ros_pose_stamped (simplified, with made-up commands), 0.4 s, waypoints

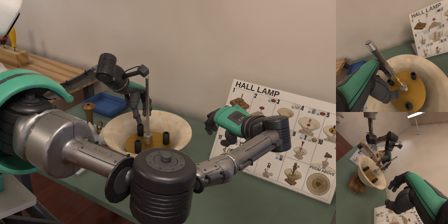R 491 -340 992, 34 47 -81, 0 86 50, 28, tips 15 25 124, 24 68 125, 6 69 125, -10 40 66, -21 39 60. L 487 -50 939, 7 -24 -97, -91 -40 4, 41, tips 15 -19 125, 24 -74 125, 7 -75 125, -10 -41 60, -21 -39 55. Base. Camera -200 -813 1504, 64 61 -47, 69 -72 1
right_pose: {position: {x: 0.4906, y: -0.3402, z: 0.9918}, orientation: {x: 0.046, y: 0.951, z: 0.256, w: 0.169}}
right_gripper: {position: 0.0281}
right_thumb: {thumb_x: 0.0150, thumb_y: 0.0251, thumb_z: 0.1241}
right_index: {index_x: 0.0239, index_y: 0.0677, index_z: 0.1251}
right_middle: {middle_x: 0.0062, middle_y: 0.0685, middle_z: 0.1253}
right_ring: {ring_x: -0.0097, ring_y: 0.0399, ring_z: 0.0659}
right_little: {little_x: -0.0211, little_y: 0.0387, little_z: 0.0599}
left_pose: {position: {x: 0.4875, y: -0.0502, z: 0.9393}, orientation: {x: 0.832, y: -0.540, z: 0.095, w: 0.085}}
left_gripper: {position: 0.0412}
left_thumb: {thumb_x: 0.0146, thumb_y: -0.0186, thumb_z: 0.1246}
left_index: {index_x: 0.0237, index_y: -0.0741, index_z: 0.1251}
left_middle: {middle_x: 0.0067, middle_y: -0.0754, middle_z: 0.1251}
left_ring: {ring_x: -0.0098, ring_y: -0.0413, ring_z: 0.0601}
left_little: {little_x: -0.0213, little_y: -0.0393, little_z: 0.0551}
base: {forward: 0.0000, left: 0.0000, turn_left: 0.000}

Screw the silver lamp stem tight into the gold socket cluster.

right_pose: {position: {x: 0.4905, y: -0.3401, z: 0.9925}, orientation: {x: 0.046, y: 0.951, z: 0.256, w: 0.169}}
right_gripper: {position: 0.0285}
right_thumb: {thumb_x: 0.0151, thumb_y: 0.0249, thumb_z: 0.1241}
right_index: {index_x: 0.0239, index_y: 0.0673, index_z: 0.1250}
right_middle: {middle_x: 0.0062, middle_y: 0.0686, middle_z: 0.1253}
right_ring: {ring_x: -0.0097, ring_y: 0.0399, ring_z: 0.0658}
right_little: {little_x: -0.0208, little_y: 0.0386, little_z: 0.0600}
left_pose: {position: {x: 0.4729, y: -0.0282, z: 1.0482}, orientation: {x: 0.934, y: -0.334, z: 0.030, w: 0.121}}
left_gripper: {position: 0.0419}
left_thumb: {thumb_x: 0.0147, thumb_y: -0.0180, thumb_z: 0.1247}
left_index: {index_x: 0.0239, index_y: -0.0751, index_z: 0.1251}
left_middle: {middle_x: 0.0067, middle_y: -0.0761, middle_z: 0.1251}
left_ring: {ring_x: -0.0098, ring_y: -0.0408, ring_z: 0.0663}
left_little: {little_x: -0.0213, little_y: -0.0397, little_z: 0.0592}
base: {forward: -0.0001, left: 0.0001, turn_left: 0.000}
